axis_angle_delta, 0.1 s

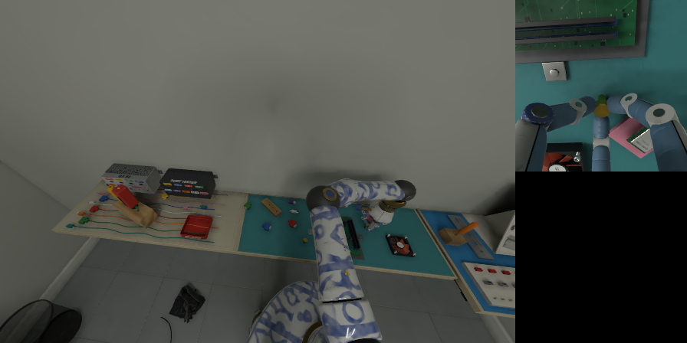R 572 -111 30, 0 1 -100, 97 -25 0, 13, tips 0 -15 145, 14 8 146, -11 7 145. Base. Head 25 45. Camera 14 186 755, 64 30 -71, 42 -91 0

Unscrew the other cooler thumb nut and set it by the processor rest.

position: 0.0 0.0 -0.1; rotation: 0.44 0.47 0.76 0.1; gripper: 1.5; thumb: 0.0 -0.1 0.0; index: 0.1 0.1 0.0; middle: -0.1 0.1 0.0
base: 0.0 0.0 0.0
